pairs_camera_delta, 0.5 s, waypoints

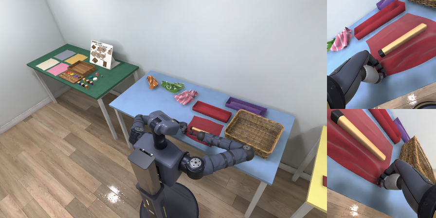R 363 276 1582, 24 77 59, 58 -60 55, 0, tips 15 42 125, 16 55 126, 6 45 63, -10 42 56, -22 42 51. L 185 199 1691, 24 77 59, -58 60 -55, 0, tips 16 -39 124, 17 -52 125, 6 -45 63, -10 -43 56, -22 -42 51. Base. Camera 1336, -10 -72 -69

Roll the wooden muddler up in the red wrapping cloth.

R: position x=+2 y=-16 z=-8 rotation rx=-0.2 ry=-0.1 rz=+0.1 grip=+1 thumb thumb_x=+1 thumb_y=+9 thumb_z=-3 index index_x=+2 index_y=-11 index_z=-3 middle middle_x=+0 middle_y=+0 middle_z=+1 ring ring_x=+0 ring_y=+0 ring_z=+0 little little_x=+0 little_y=+0 little_z=+1 | L: position x=+1 y=-15 z=-10 rotation rx=+0.0 ry=-0.1 rz=+0.1 grip=+1 thumb thumb_x=-1 thumb_y=-6 thumb_z=-2 index index_x=+0 index_y=+5 index_z=-1 middle middle_x=+0 middle_y=+0 middle_z=+2 ring ring_x=+0 ring_y=+0 ring_z=+1 little little_x=+1 little_y=+1 little_z=+1 | base forward=+0 left=+0 turn_left=+0.0
